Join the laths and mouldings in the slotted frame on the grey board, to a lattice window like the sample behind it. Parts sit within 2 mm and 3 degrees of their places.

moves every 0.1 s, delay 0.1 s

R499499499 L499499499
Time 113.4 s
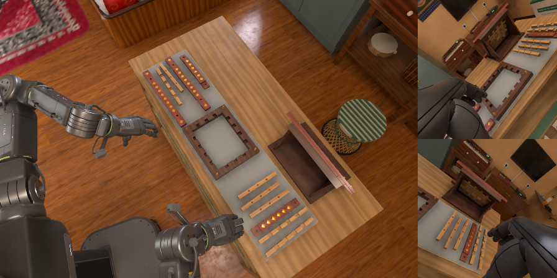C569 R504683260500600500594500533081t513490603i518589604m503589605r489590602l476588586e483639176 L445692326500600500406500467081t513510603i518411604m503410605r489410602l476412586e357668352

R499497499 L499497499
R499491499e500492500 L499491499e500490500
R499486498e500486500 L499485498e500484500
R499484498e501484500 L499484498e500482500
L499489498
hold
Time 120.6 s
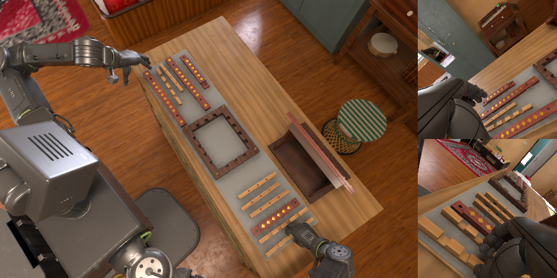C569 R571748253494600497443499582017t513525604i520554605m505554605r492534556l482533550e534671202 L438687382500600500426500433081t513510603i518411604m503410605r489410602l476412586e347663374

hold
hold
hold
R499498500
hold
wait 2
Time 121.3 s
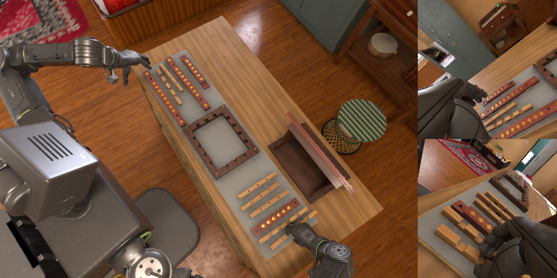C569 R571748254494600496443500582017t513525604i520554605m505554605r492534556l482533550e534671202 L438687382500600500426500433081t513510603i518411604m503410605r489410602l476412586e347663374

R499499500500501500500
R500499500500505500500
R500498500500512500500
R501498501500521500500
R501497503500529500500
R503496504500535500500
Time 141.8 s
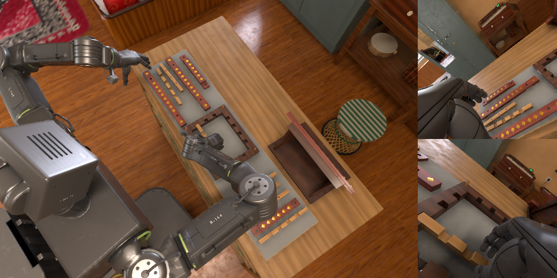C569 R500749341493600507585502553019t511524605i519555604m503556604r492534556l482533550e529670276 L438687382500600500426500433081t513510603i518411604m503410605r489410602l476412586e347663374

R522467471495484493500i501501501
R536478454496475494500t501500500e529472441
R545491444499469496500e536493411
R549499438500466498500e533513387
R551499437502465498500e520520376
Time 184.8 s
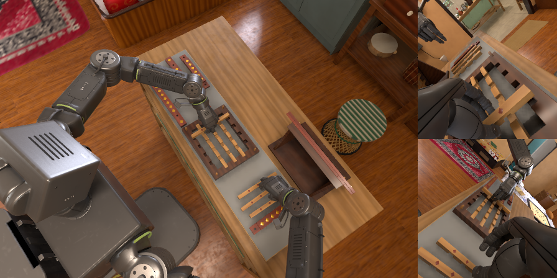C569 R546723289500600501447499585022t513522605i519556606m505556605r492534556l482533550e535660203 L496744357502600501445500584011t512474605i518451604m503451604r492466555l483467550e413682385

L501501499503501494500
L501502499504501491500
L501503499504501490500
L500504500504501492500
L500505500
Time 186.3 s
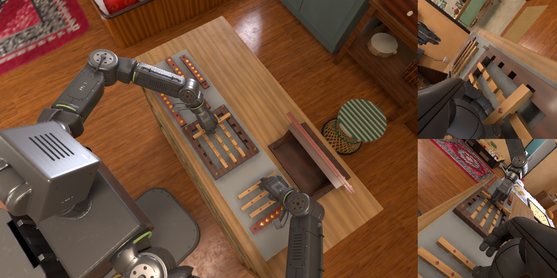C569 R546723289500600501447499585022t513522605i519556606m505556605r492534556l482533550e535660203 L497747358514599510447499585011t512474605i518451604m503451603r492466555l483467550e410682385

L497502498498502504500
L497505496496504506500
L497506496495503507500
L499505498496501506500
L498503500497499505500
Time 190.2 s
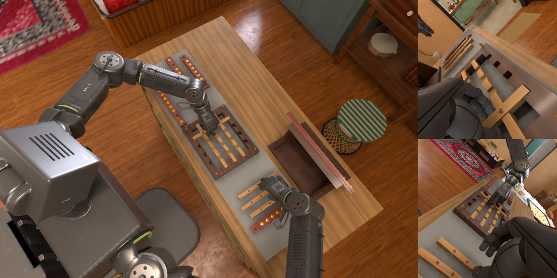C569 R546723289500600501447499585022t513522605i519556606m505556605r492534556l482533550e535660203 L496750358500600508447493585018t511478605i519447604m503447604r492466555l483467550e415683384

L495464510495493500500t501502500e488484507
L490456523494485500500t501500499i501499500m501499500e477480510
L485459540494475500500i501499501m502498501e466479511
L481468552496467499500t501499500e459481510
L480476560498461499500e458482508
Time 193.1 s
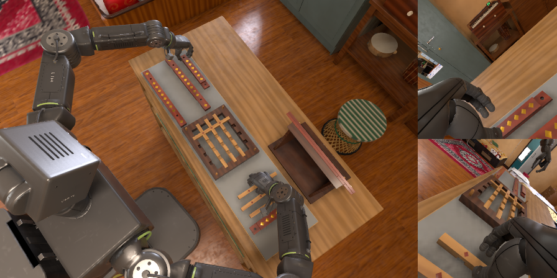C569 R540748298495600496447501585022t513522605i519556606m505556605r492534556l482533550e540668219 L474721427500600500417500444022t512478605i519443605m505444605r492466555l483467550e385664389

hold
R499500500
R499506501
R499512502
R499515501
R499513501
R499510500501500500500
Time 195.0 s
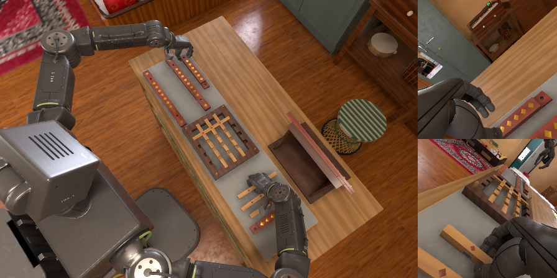C569 R540754298494600496447500585013t513527604i518553605m504553604r492534556l482533550e540672221 L474721427500600500417500444022t512478605i519443605m505444605r492466555l483467550e384664389

Rt500508498i500496499
Rt500508498m499496498
Rt499508498
Rt499508498m500496498
Ri499496499
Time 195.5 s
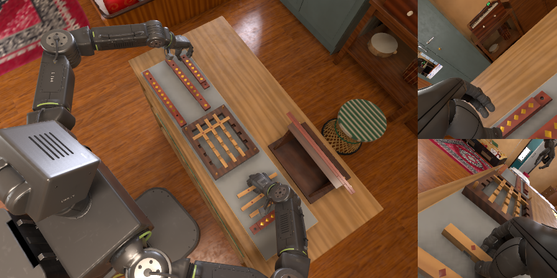C569 R540754298494600496447500585010t513529605i519552605m502552603r492534556l482533550e540672221 L474721427500600500417500444022t512478605i519443605m505444605r492466555l483467550e384664389

hold
hold
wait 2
R500500500
hold
hold
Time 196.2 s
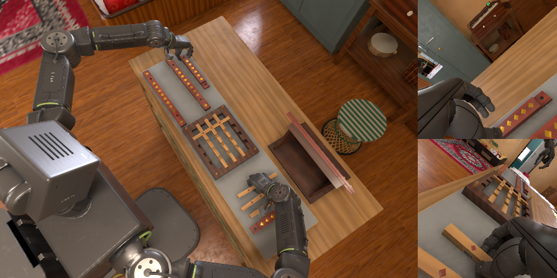C569 R540754298494600496447500585010t512529605i518552605m503551603r492534556l482533550e540672221 L474721427500600500417500444022t512478605i519443605m505444605r492466555l483467550e384664389

hold
R499489500501500499500
R498477501502500498500
R494461507503500496500e500480492
R488451516503500495500e502473499
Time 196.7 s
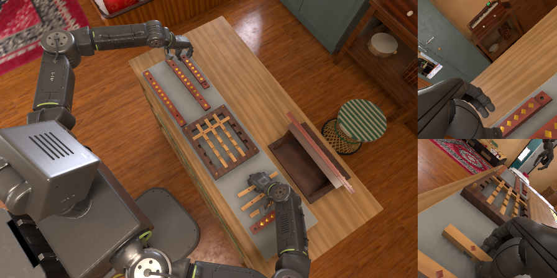C569 R540751299495600497447500585010t512529605i518552605m503551603r492534556l482533550e540671220 L474721428500600500417500444022t512478605i519443605m505444605r492466555l483467550e384664389

R476457532
R465471546501499498500
R456485555
R452494557e503488560
R452502554501499499500
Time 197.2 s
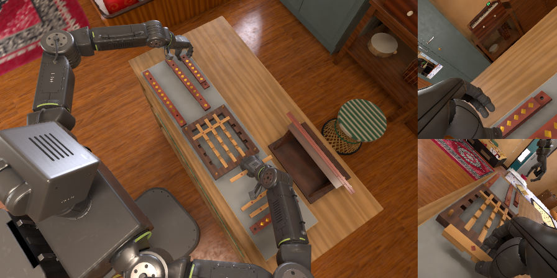C569 R531737313500600499447500585010t512529605i518552605m503551603r492534556l482533550e541662227 L474721427500600500417500444022t512478605i519443605m505444605r492466555l483467550e384665389

R456509549
R468516535502500499500
R481521521502500499500
R491518508
hold
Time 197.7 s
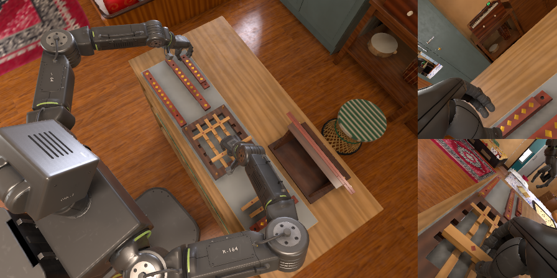C569 R515741331501600500446501584010t512529605i518552605m503551603r492534556l482533550e540661249 L474722428500600500417500444022t512478605i519443605m505444605r492466555l483467550e384664389

hold
hold
hold
hold
R499503499501498499500
R497506498501496498500
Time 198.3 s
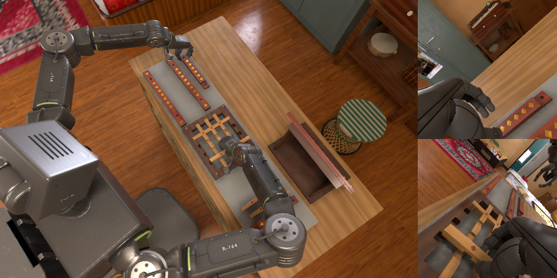C569 R514744332502600501446500584010t512529605i518552605m503551603r492534556l482533550e540662250 L474721428500600500417500444022t512478605i519443605m505444605r492466555l483467550e384664389

R497508498501496497500
R497507498
R498505498501499498500
R499503498
R500502497e500498502
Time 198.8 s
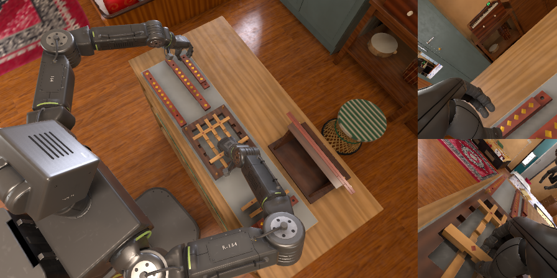C569 R513747332504600502443501582010t512529605i518552605m503551603r492534556l482533550e540663251 L474721428500600500417500444022t512478605i519443605m505444605r492466555l483467550e384664389

R500502497500500499500e500497503
R499502498499500498500
R498502500498500498500
hold
hold
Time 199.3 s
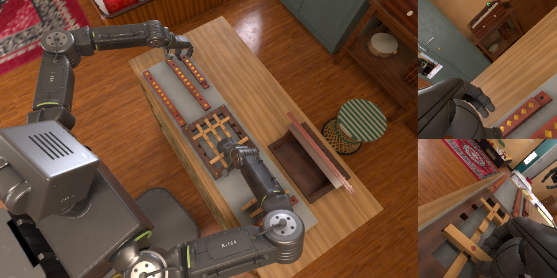C569 R513748331506600502443502582010t512529605i518552605m503551603r492534556l482533550e539662253 L474721428500600500417500444022t512478605i519443605m505444605r492466555l483467550e384664389

hold
hold
R498501498500499502500
R498503498499499504500
R498504498498500506500
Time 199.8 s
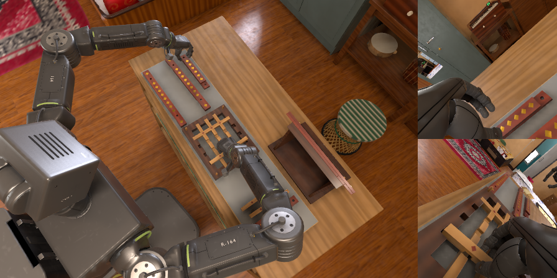C569 R513748332506600501442503582010t512529605i518552605m503551603r492534556l482533550e539662253 L474721428500600500417500444022t512478605i519443605m505444605r492466555l483467550e384664389

R499503498498501506500
R500502498498502504500
R500501497499503502500
R500501496499504501500
R501501496499504501500
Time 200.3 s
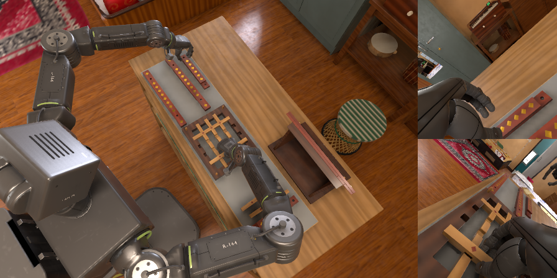C569 R513749331500600498443501582010t511529605i518552605m503551603r492534556l482533550e539666252 L474721428500600500417500444022t512478605i519443605m505444605r492466555l483467550e384664389

R500501498498502500500
R500501500497500500500
hold
R500500499499499500500
hold
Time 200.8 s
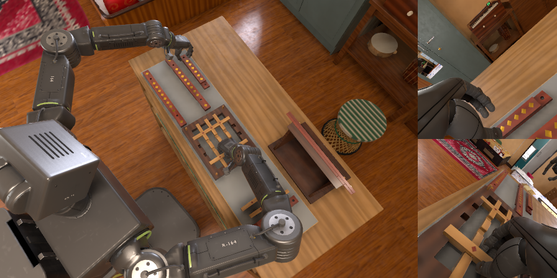C569 R513750331499600495446504584010t511529605i518552605m503552603r492534556l482533550e539666253 L474721428500600500417500444022t512478605i519443605m505444605r492466555l483467550e384664389

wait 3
R499499499
R499501499
R499503499499500499500
R499506499
R499507499
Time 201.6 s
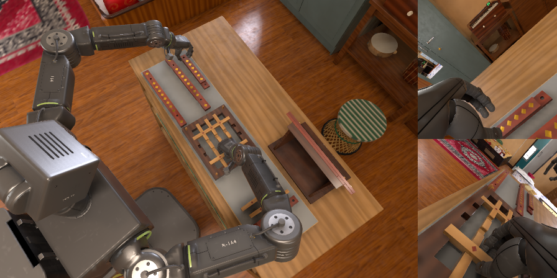C569 R513750331499600495445504584010t511529605i518552605m503552603r492534556l482533550e539666253 L474721428500600500417500444022t512478605i519443605m505444605r492466555l483467550e384664389

R499506499
hold
Rm500498499
hold
hold
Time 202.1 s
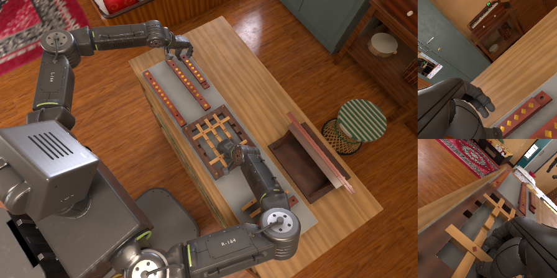C569 R513752331500600494445505583010t511529605i518552605m503551602r492534556l482533550e539667254 L474721427500600500417500444022t512478605i519443605m505444605r492466555l483467550e384664389

Rt501504499i500498500m500499500
R501500499t500499500i500499500m500499500
Ri500501500m500501500
R501499499t500498500i500502500m500502500
R500496498t500498500i500503500m500503500
R500491499t500497500i500503500m499503500
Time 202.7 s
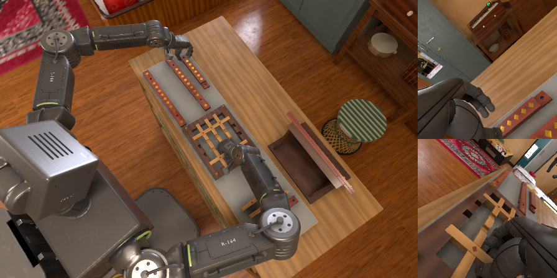C569 R513752331500600494445505583014t511527605i518553605m503553602r492534556l482533550e539668254 L474721428500600500417500444022t512478605i519443605m505444605r492466555l483467550e384664389

R500481498502500500500m499504501
R502472495503500500500t500498500i500500499e504484488
R512468481505500500500t501497500i501500500m501502501e506484468
R524470464505500500500m502501501e507488450
R536481446e506499433
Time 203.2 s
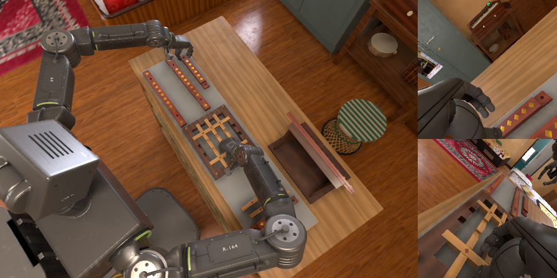C569 R515743328500600498445502584021t511523605i518555605m503557604r492534556l482533550e540663249 L474722428500600500417500444022t512478605i519443605m505444605r492466555l483467550e384664389

R543492434t501499499i501501500m502499501e502505428
R546499429e495510427
R546504427m501499501e491510434
R544510431498499502500e489512447
R540518439497499503500e490511462
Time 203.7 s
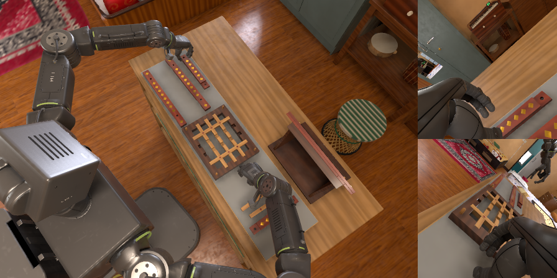C569 R534740302500600500445500584022t512522604i520556605m505556605r492534556l482533550e540663220 L474721427500600500417500444022t512478605i519443605m505444605r492466555l483467550e384664389

R528523456496499504500
R516525474496499505500
R507519488
hold
hold
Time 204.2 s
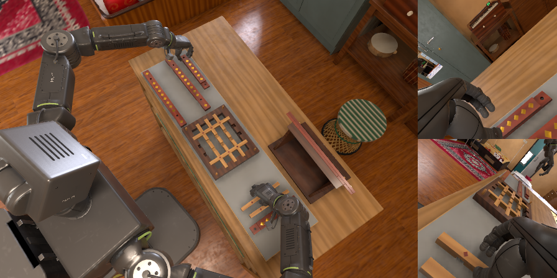C569 R543749287494600496444500583022t512522604i520556605m505556605r492534556l482533550e538668211 L474721427500600500417500444022t512478605i519443605m505444605r492466555l483467550e384664389

hold
hold
hold
R498502500
R497504501
R497507501
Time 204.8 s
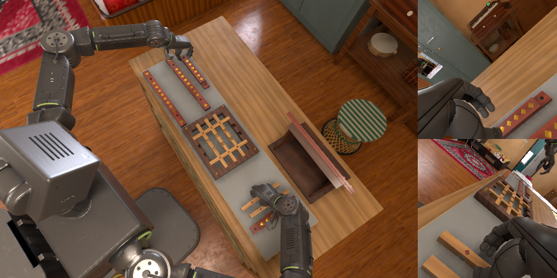C569 R543750287494600496444500583022t512522604i520556605m505556605r492534556l482533550e538669212 L474721427500600500417500444022t512478605i519443605m505444605r492466555l483467550e384664389

R498509500
R498509500
R499507500
hold
hold
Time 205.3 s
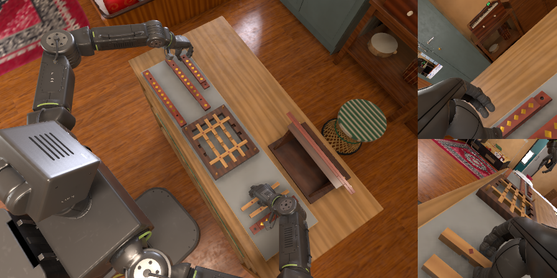C569 R542753288494600496444500583022t512522604i520556605m505556605r492534556l482533550e538670213 L474721427500600500417500444022t512478605i519443605m505444605r492466555l483467550e384664389

hold
R499499498500501499500
R499498498
hold
hold
hold
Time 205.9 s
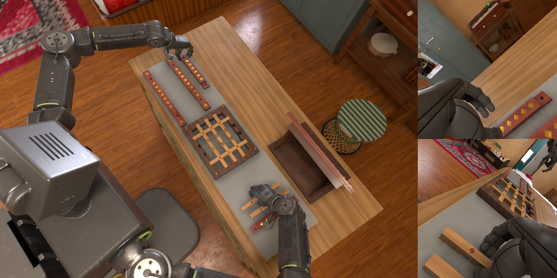C569 R542753287495600496445501583022t512522604i520556605m505556605r492534556l482533550e538670212 L474721427500600500417500444022t512478605i519443605m505444605r492466555l483467550e384664389

R500500499501500500500
R500499498501499500500
hold
R500499499
hold
hold
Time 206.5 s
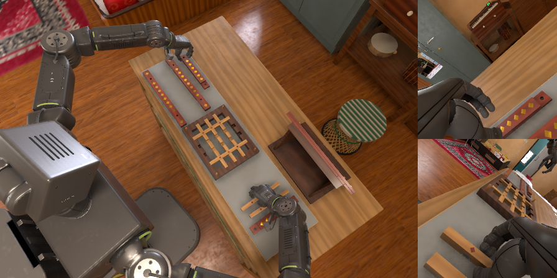C569 R542753287495600497444500583022t512522604i520556605m505556605r492534556l482533550e538670212 L474721427500600500417500444022t512478605i519443605m505444605r492466555l483467550e384664389

hold
R499501500
R499503500
hold
R499501500
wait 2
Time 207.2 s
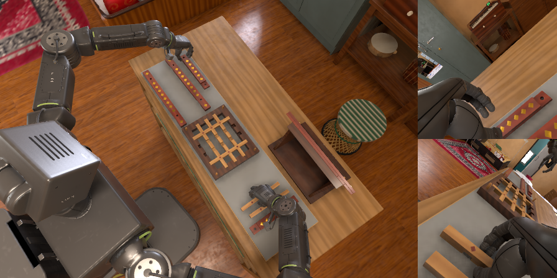C569 R542754287495600497444500583022t512522604i520556605m505556605r492534556l482533550e538671213 L474721427500600500417500444022t512478605i519443605m505444605r492466555l483467550e384664389

Rt500502501i499498500m499498500
Rt500504500i499496499m499496498
Rt500505500i499496499
Rt501506500i499496499m499496499
Rt501506499i499496499m499496498
Rt501506499i500496499m500496498
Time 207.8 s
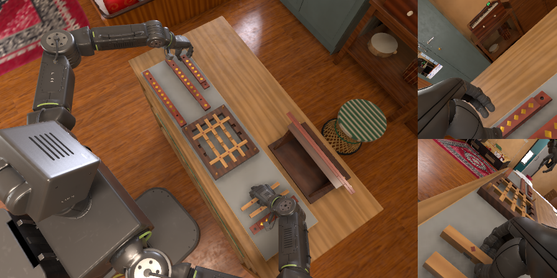C569 R542754287495600497444500583013t512527605i518552604m504552604r492534556l482533550e538671213 L474721427500600500417500444022t512478605i519443605m505444605r492466555l483467550e384664389

Rt501508498i500496498m500496498
Rt500508498m500496498
hold
Rt499508498
hold
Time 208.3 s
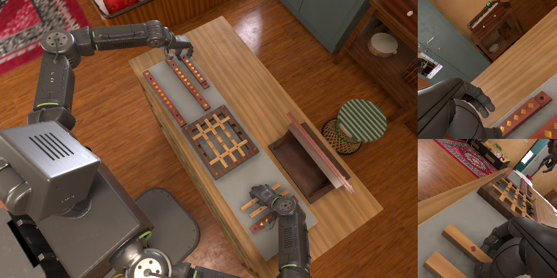C569 R542754287495600497444500583010t513527605i518551603m503550602r492534556l482533550e538671213 L474721427500600500417500444022t512478605i519443605m505444605r492466555l483467550e384664389

hold
R499490499
R498479500501500499500
R496463503502500497500
R492454510503500496500e498480490
R481458526503500496500e503480506
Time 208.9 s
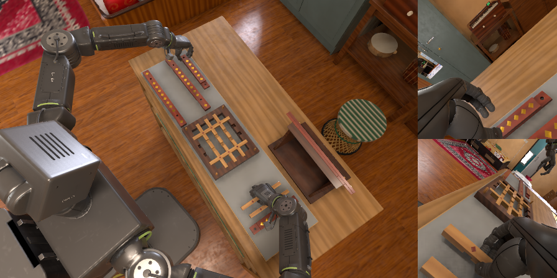C569 R542749288496600498444500583010t512528605i518551603m503550602r492534556l482533550e537669210 L474721427500600500417500444022t512478605i519443605m505444605r492466555l483467550e384664389

R470470542
R462484555501501499500
R459493560
R458499561e509493561
R457501562e506493566
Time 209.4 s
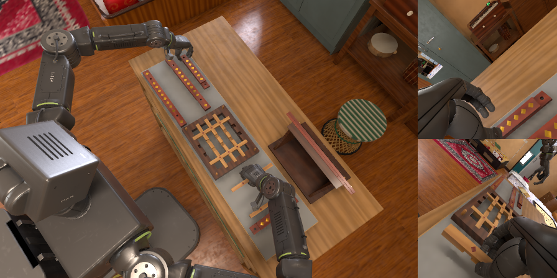C569 R531737305500600500445500583010t512528605i518550603m503550602r492534556l482533550e540662220 L474721427500600500417500444022t512478605i519443605m505444605r492466555l483467550e385664389

R456500563501501500500e500491571
R456500562e495492572
R460504557
R466510550501501499500
R476518534502501499500
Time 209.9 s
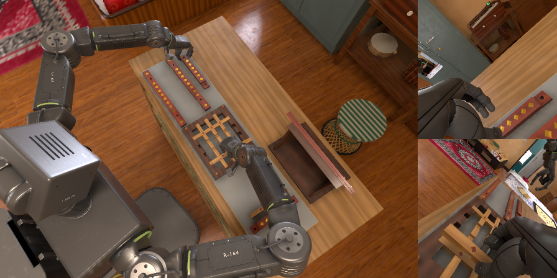C569 R514737331500600499445500584010t512528605i518550603m503550602r492534556l482533550e540659248 L474721428500600500417500444022t512478605i519443605m505444605r492466555l483467550e384664389

R485521519502501498500
R493516507
hold
hold
hold
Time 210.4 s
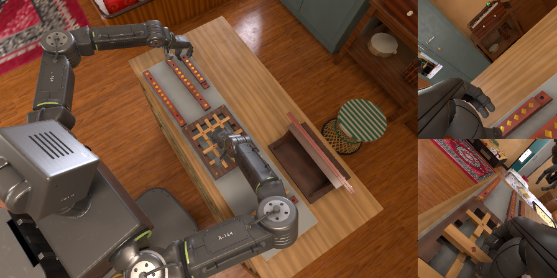C569 R507744340501600500446500584010t512528605i518550603m503550602r492534556l482533550e537661260 L474721428500600500417500444022t512478605i519443605m505444605r492466555l483467550e384664389

hold
R501502500501498495500
R501503501501497490500e496493510
R501504501501498490500
R500504500e499503503
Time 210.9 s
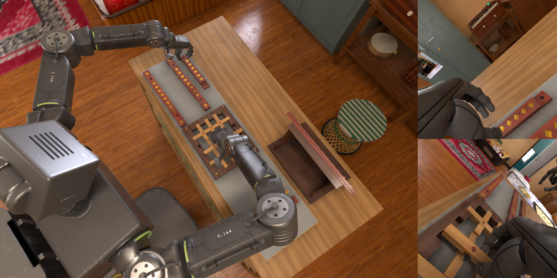C569 R508745341508600501445503583010t512528605i518550603m503550602r492534556l482533550e536660262 L474721428500600500417500444022t512478605i519443605m505444605r492466555l483467550e384664389

R500503498e501507498
R501502496500500499500e502509496
R501502495500500499500e502508496
R501501496500499498500e501503497
R499502497499500498500
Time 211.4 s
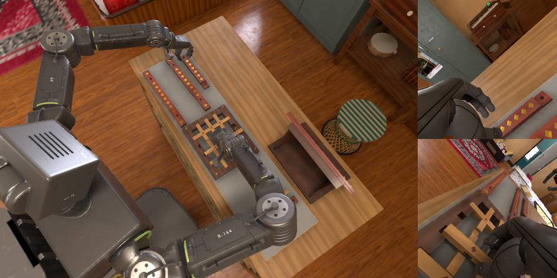C569 R508746340512599502445505583010t512528605i518550603m503550602r492534556l482533550e536661262 L474721428500600500417500444022t512478605i519443605m505444605r492466555l483467550e384664389

R498502499499500498500
hold
hold
hold
hold
hold
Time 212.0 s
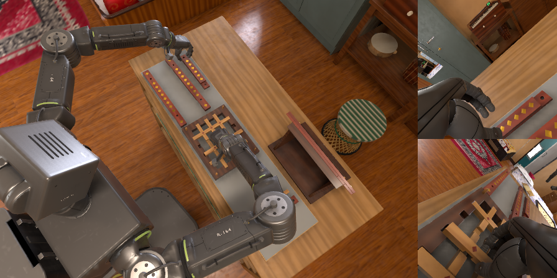C569 R508747340514599501445507583010t512528605i518551603m503550602r492534556l482533550e536661263 L474721428500600500417500444022t512478605i519443605m505444605r492466555l483467550e384664389

hold
R499499498
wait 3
R500494498501500499500
R500490498503499499500
R499493499504499498500
R497499500503499498500e501505498
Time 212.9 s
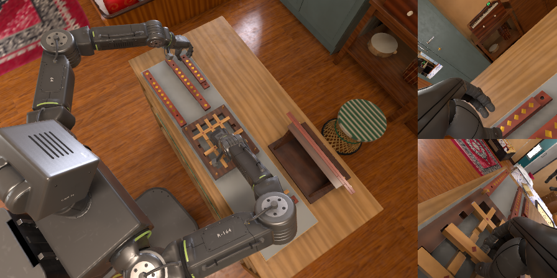C569 R508746340514599502444507583010t512528605i518551603m503550602r492534556l482533550e536660262 L474721428500600500417500444022t512478605i519443605m505444605r492466555l483467550e384664389

R498503500502500498500
R500503499e502510497
R501502497500500499500e501508497
R501502496500500499500
R499502497499500498500
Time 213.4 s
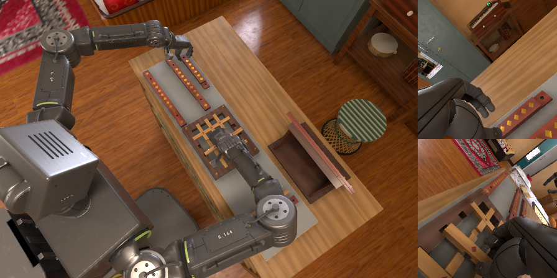C569 R508746340517599504444506583010t512528605i518551603m503550602r492534556l482533550e537662261 L474722428500600500417500444022t512478605i519443605m505444605r492466555l483467550e384664389

R499502499499500498500
R498501500
hold
hold
hold
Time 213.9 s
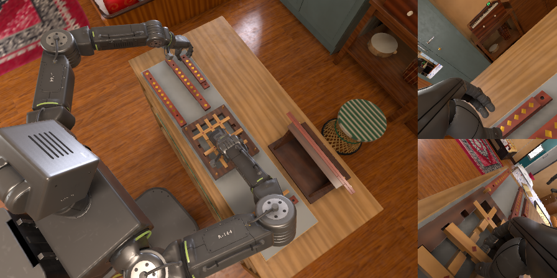C569 R508747340519598503444508583010t512528605i518551603m503550602r492534556l482533550e537663261 L474721428500600500417500444022t512478605i519443605m505444605r492466555l483467550e384664389

R499500498498499502500
R499501499496498505500
R498503499495498507500
R497504498495498508500e499510502
R498503498496499508500e499511502
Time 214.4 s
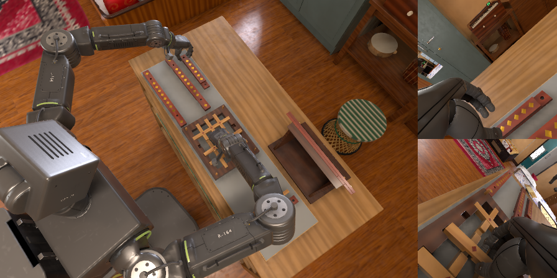C569 R507748340513599499442508581010t512528605i518551603m503550602r492534556l482533550e536664262 L474721428500600500417500444022t512478605i519443605m505444605r492466555l483467550e384664389

R498503498497500507500
R499502498498501505500
R500501497498503503500
R501500496499504501500
R501500496499504500500
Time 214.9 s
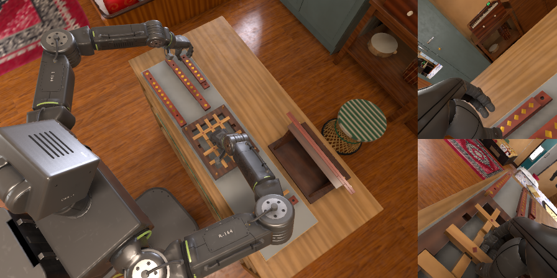C569 R507749340505600495443507582010t511528605i518551603m503550602r492534556l482533550e536667262 L474722428500600500417500444022t512478605i519443605m505444605r492466555l483467550e384664389

R501501498498502500500
R500502500497500500500
hold
R500501499499499499500
hold
